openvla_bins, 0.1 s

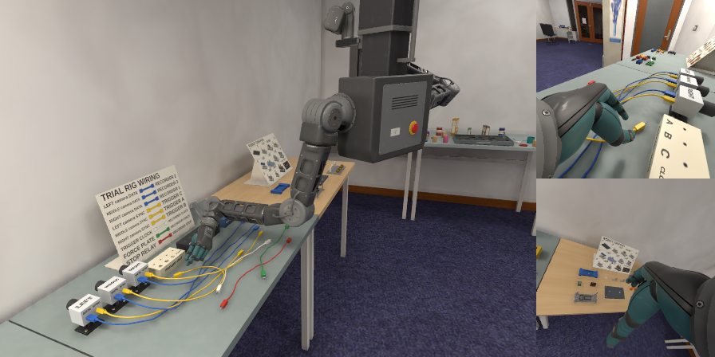R 436 -408 1642, 4 95 30, -60 -22 77, 96, tips 15 -12 123, 21 106 124, 4 106 125, -13 107 122. L -290 295 1187, -55 83 -1, -37 -24 90, 12, tips 15 -28 124, 15 -66 125, 6 -44 74, -10 -40 66. Base. Camera 681, -4 -95 -30

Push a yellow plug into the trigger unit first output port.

128 128 128 128 128 128 255 128 128 128 128 128 128 128 128 128 128 128 128 124 130 126 128 128 128 37 128 129 128 128 127 128 128 128 128 128 128 128 128 128 128
